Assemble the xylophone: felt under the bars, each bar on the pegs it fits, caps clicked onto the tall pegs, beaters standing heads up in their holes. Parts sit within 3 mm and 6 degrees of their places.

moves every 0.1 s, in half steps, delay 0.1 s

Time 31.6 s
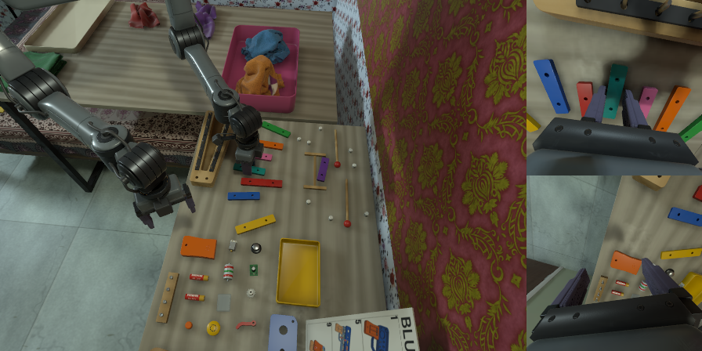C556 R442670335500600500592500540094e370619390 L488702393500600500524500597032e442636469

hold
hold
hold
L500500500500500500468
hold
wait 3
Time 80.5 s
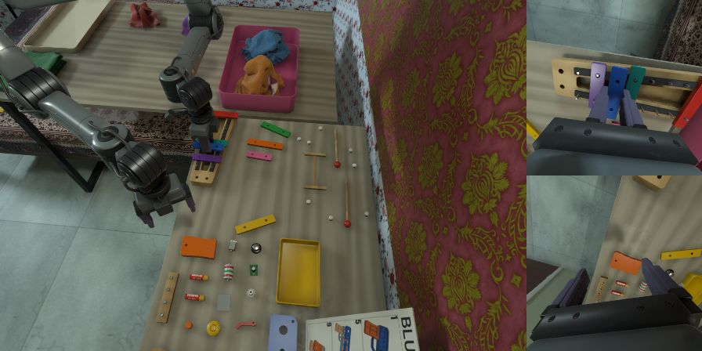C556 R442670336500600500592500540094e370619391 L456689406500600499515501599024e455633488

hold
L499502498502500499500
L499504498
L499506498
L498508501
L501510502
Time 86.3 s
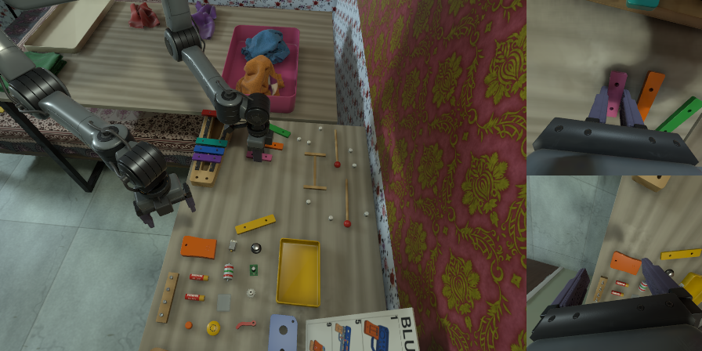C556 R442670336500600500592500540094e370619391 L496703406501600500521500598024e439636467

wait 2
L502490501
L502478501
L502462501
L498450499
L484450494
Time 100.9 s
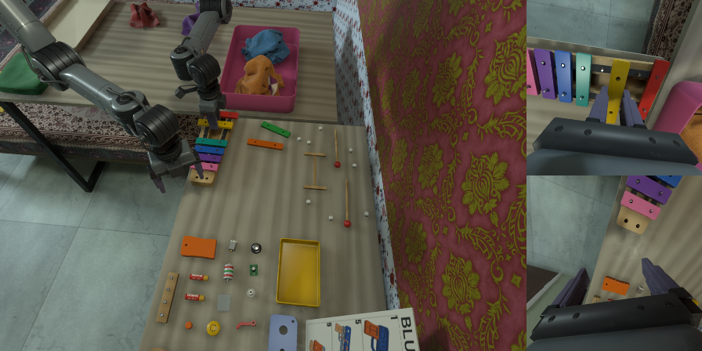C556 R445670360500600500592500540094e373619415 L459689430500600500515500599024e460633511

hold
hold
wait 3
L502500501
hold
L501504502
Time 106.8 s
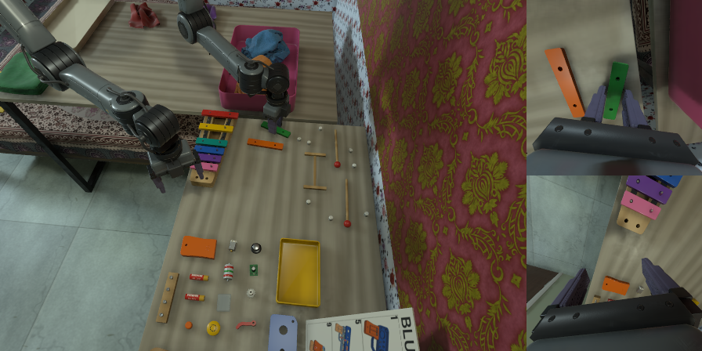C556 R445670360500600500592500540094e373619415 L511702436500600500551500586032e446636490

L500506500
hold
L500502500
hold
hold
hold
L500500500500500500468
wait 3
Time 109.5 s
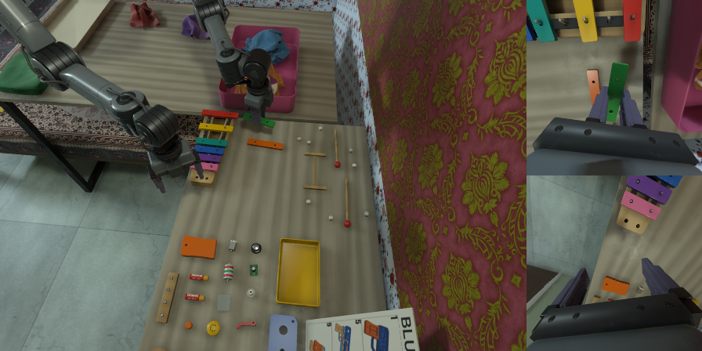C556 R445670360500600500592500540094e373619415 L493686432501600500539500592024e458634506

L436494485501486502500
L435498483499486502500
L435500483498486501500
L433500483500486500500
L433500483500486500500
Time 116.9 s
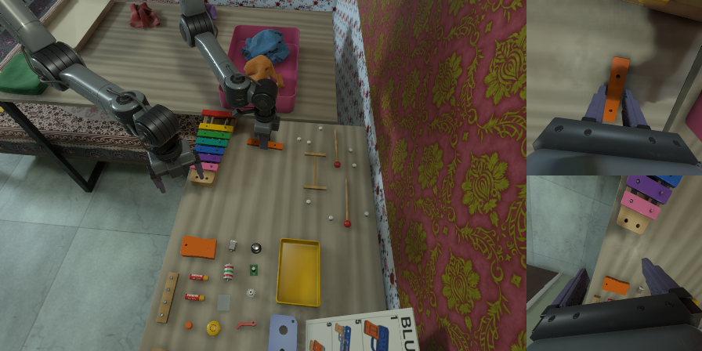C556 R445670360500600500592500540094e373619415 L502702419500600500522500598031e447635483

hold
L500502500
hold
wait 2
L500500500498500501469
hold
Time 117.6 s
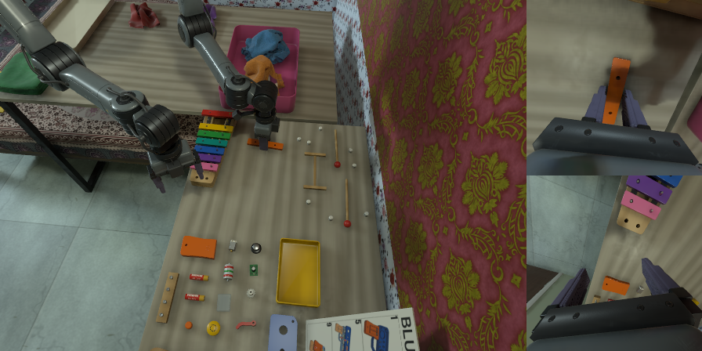C556 R445670360500600500592500540094e373619415 L502703419500600500522500598031e446635483

hold
hold
hold
hold
hold
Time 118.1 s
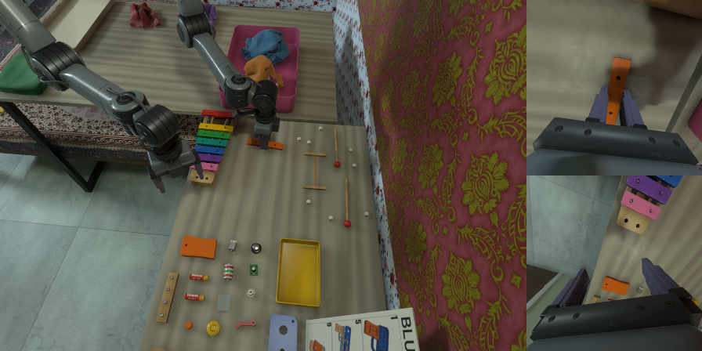C556 R445670360500600500592500540094e373619415 L502703419500600499522501598024e446635482

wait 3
L502490499
L502476499
L500462500
L497452503
L486452508502500499500
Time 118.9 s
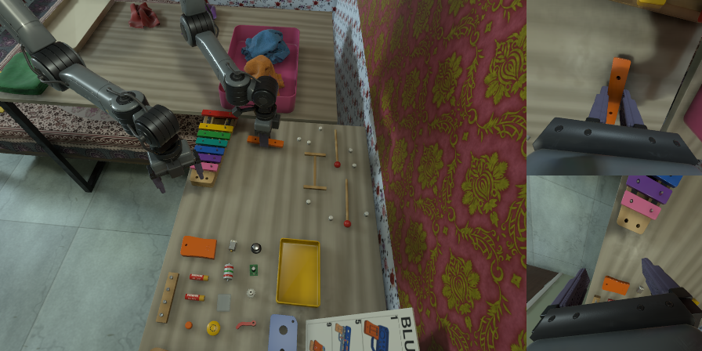C556 R445670360500600500592500540094e373619415 L502696419501600499522501598024e452635487

L473456514
L458464520500498500500e534496549
L449470525
L445480528501496502500
L442490531
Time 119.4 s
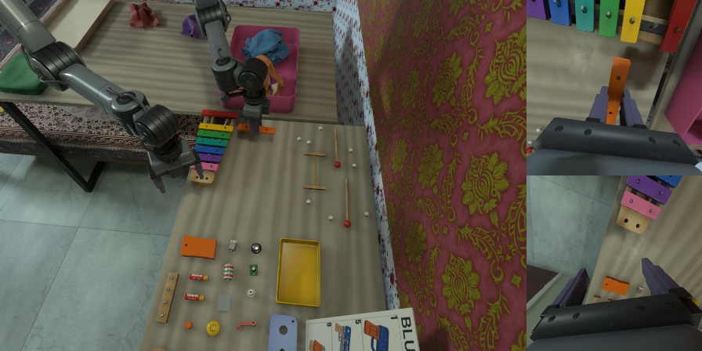C556 R445670360500600500592500540094e373619415 L491686424502600499520500598024e460634502

L442496529501498502500
L442500529500496500500
L440502529
L440502529501498502500
L439502527501496502500
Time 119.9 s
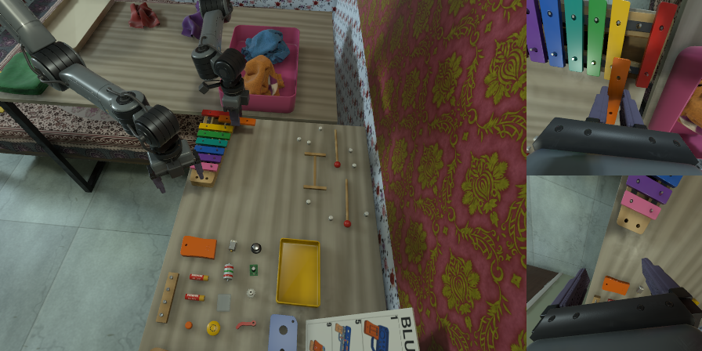C556 R445670360500600500592500540094e373619415 L475685432501600500517500598024e461632513

L443502526
L453508524500498500500
L464516518
L475518509
L487516506
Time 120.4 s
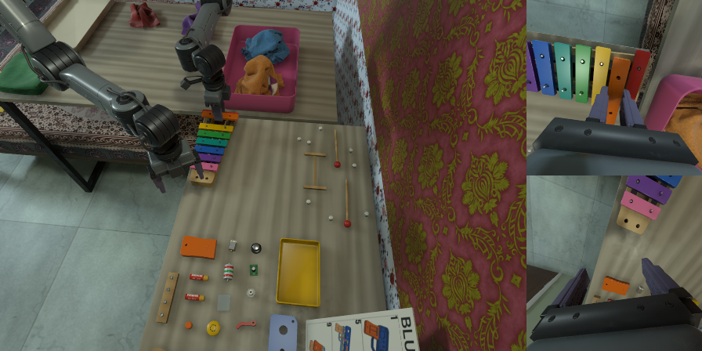C556 R445670360500600500592500540094e373619415 L462688438501600500515500599024e459631519

hold
L500502500
hold
hold
hold
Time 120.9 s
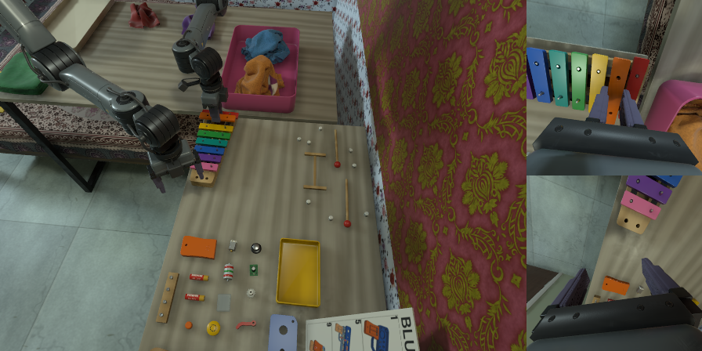C556 R445670360500600500592500540094e373619415 L461689439501600500515500599024e457631519

hold
L498500501
hold
L498502501
L500504500
L500506500
L500506500
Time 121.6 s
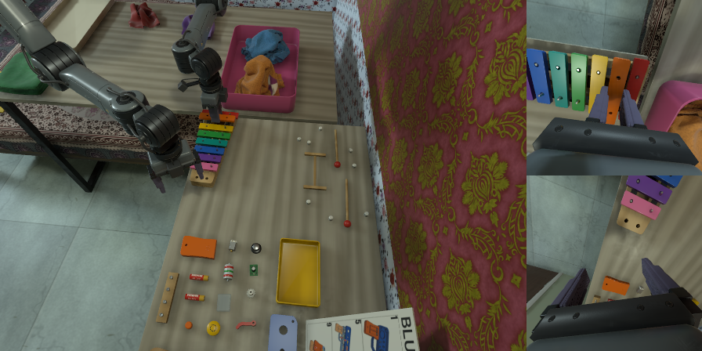C556 R445670360500600500592500540094e373619415 L460690439501600500515500599024e456632519

L498508501
L501508502
L501508502
hold
L499502498
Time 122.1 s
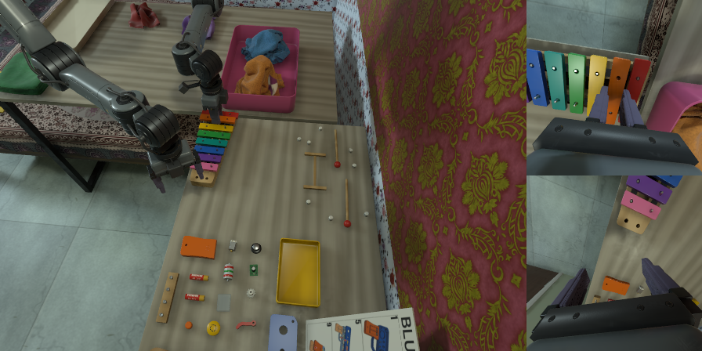C556 R445670360500600500592500540094e373619415 L460692439501600500515500599024e453632519

hold
L500500500
L501500502500500500514
L500500500500500500507
hold
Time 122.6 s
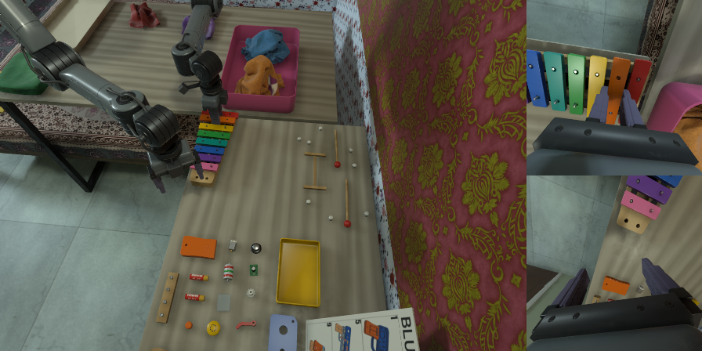C556 R445670360500600500592500540094e373619415 L460692439501600500515500599024e452632519

hold
hold
hold
hold
hold
L500486500
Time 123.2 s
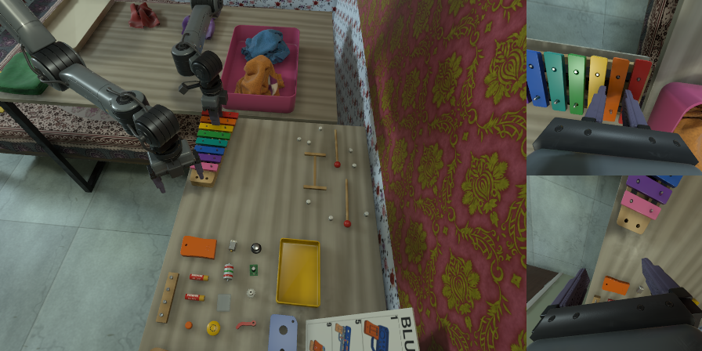C556 R445670360500600500592500540094e373619415 L460692439501600500515500599031e453632519

L502474499
L518468497
L531470493
L554484487
L574498484501500502503e487510475
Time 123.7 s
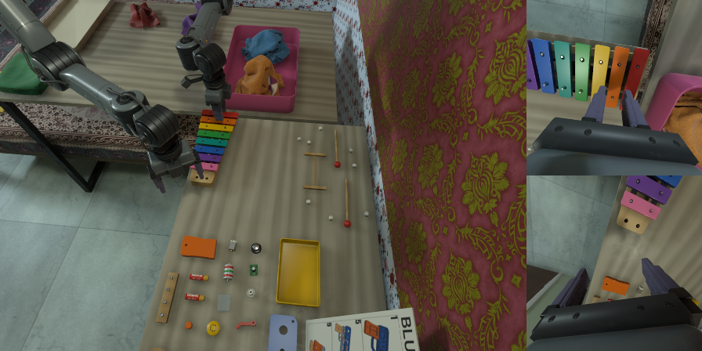C556 R445670360500600500592500540094e373619415 L468685437501600500515500599031e461631518

L582504481e484512465
L584504481500500500496e489512461
L584504483e495510458
L584504483499500498494
L584504481
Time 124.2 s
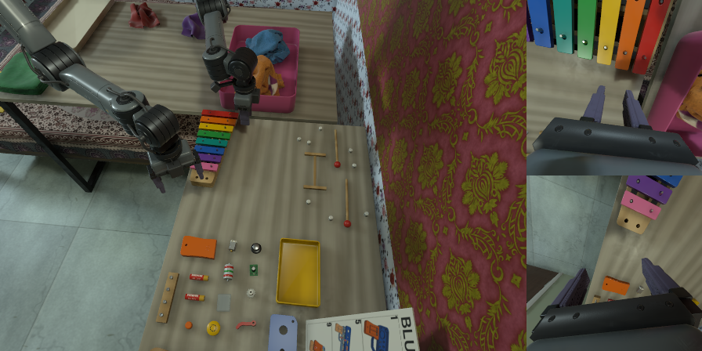C556 R445670360500600500592500540094e373619415 L491686433500600500515500599026e458634507

L582504481
L584504483
L584506483
L584506483
L583506483500500500503
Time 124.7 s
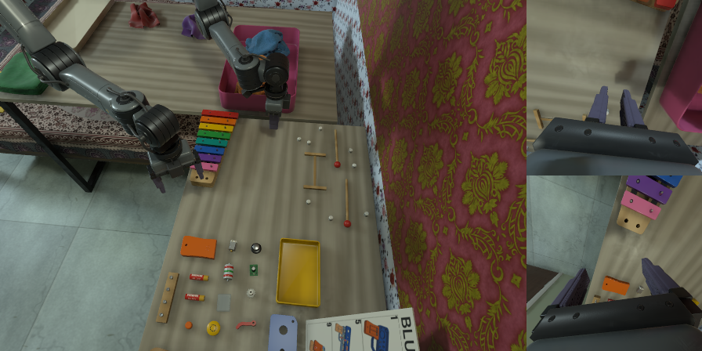C556 R445670360500600500592500540094e373619415 L514688428500600500515500599025e460634491

L578516482
L570528483
L551540488499498498496
L534548495
L516542500
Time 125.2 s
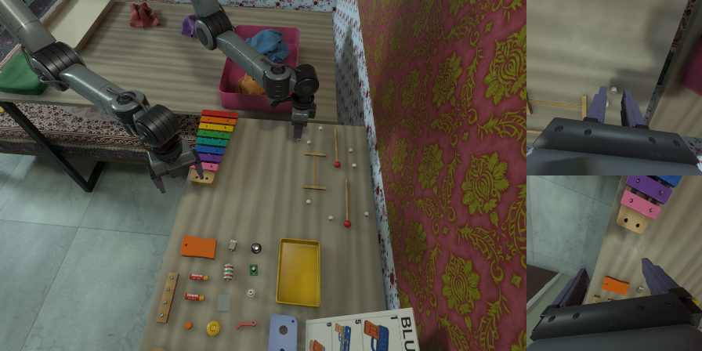C556 R445670360500600500592500540094e373619415 L531697424499600499515501599028e463631473

L504528499501500498506
L500514500
hold
hold
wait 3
L500504500
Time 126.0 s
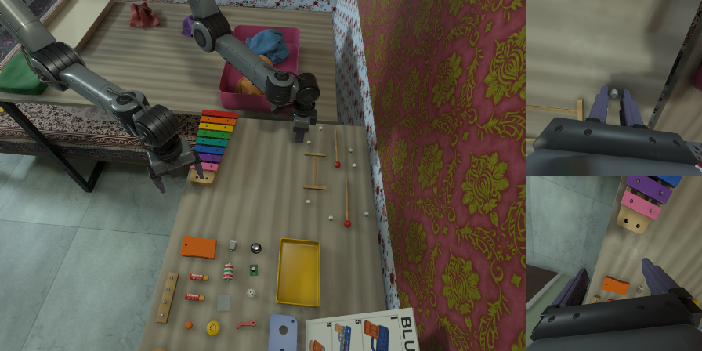C556 R445670360500600500592500540094e373619415 L532701424501600500515500599024e462631471

L500508500
L500510500
L500508500
L500504500
hold
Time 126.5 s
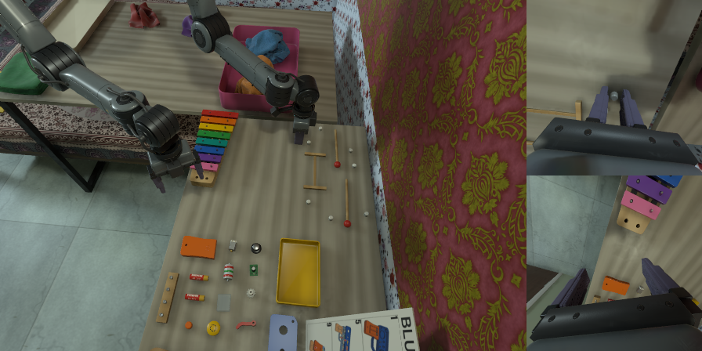C556 R445670360500600500592500540094e373619415 L531703424501600500515500599024e461631470

hold
L500500500500500500476
hold
hold
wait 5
L500486500
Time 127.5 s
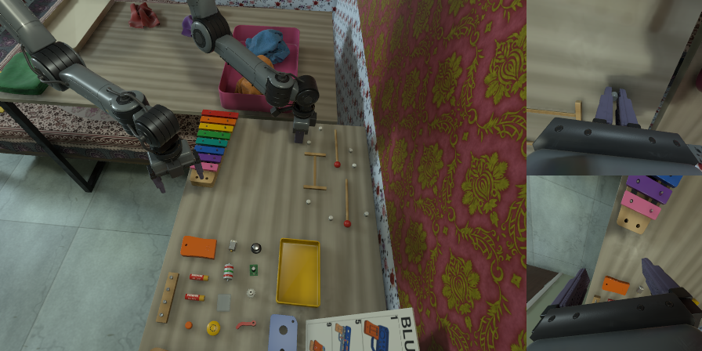C556 R445670360500600500592500540094e373619415 L531703424500600500515500599012e461631470

L500472500
L495460504
L480456510
L455464517
L432478523
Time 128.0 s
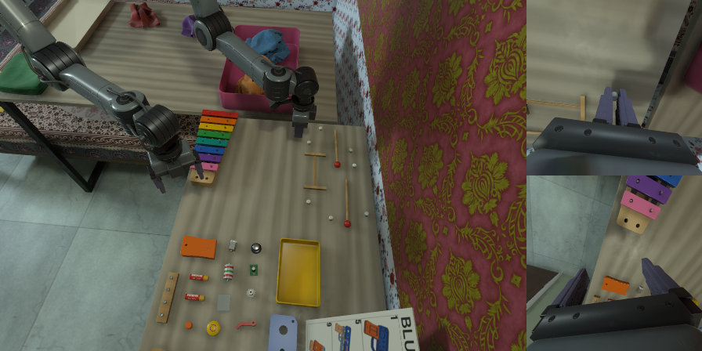C556 R445670360500600500592500540094e373619415 L528693425501600500515500599012e462633480

L421486528
L419486529
L421484528
L423484530
L423486530e500496568
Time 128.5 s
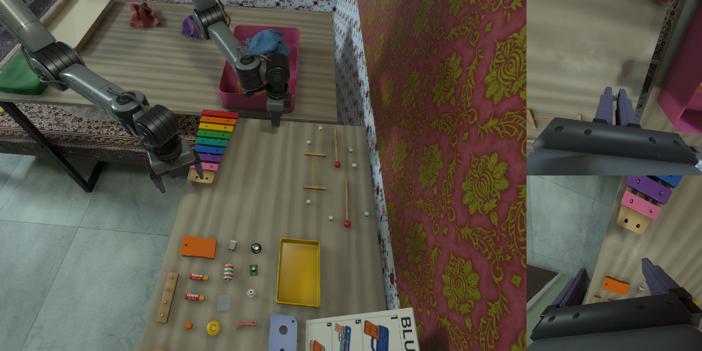C556 R445670360500600500592500540094e373619415 L507688433501600500515500599012e457635501

L423486530e504492565
L423486528e503490563
L423490528e504488559
L421496530e500486554
L423500530e494486547
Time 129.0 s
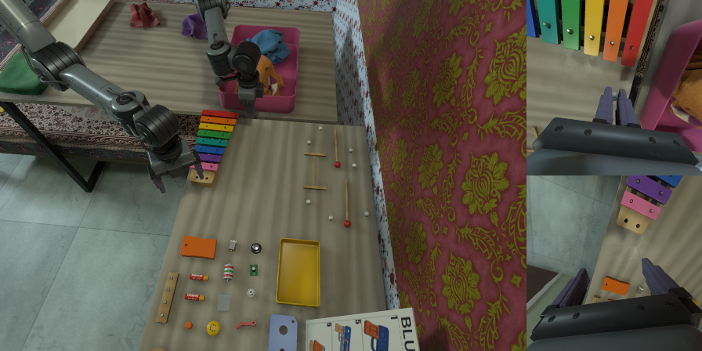C556 R445670360500600500592500540094e373619415 L485685441501600500515500599012e458632518

L434508525e489490536
L447514519e482496524
L468516513e474500511
L483518507e471504502
Le483504498
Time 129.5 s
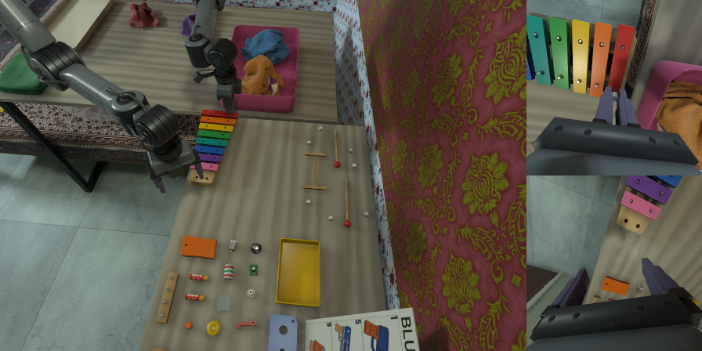C556 R445670360500600500592500540094e373619415 L471688446500600500515500599012e453630524

hold
L502500499
hold
hold
L501502498
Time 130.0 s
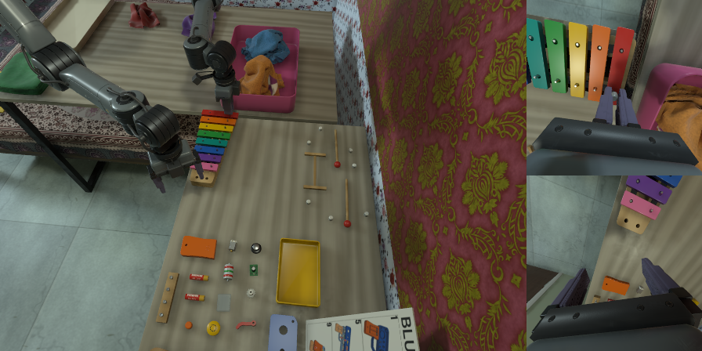C556 R445670360500600500592500540094e373619415 L470689446500600500515500599012e452630524

L503504495
hold
hold
hold
hold
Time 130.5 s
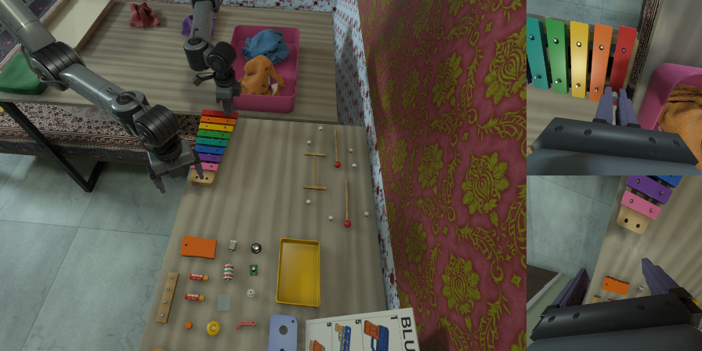C556 R445670360500600500592500540094e373619415 L471690445501600500515500599012e452631523

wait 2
L501502502
L502504499
hold
L499502498
L500504500
